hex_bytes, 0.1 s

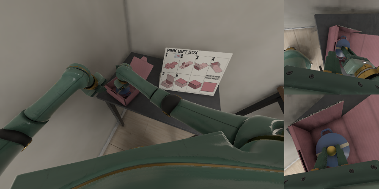R -144 536 435, -25 93 28, 74 -1 68, 24. L -222 438 337, 7 91 42, 64 -36 68, 0. Base. Camera 1461, 0 82 57, 100 0 0

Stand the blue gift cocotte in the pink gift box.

7F67FC80F800800800FD9800800800800800800FDE800800800
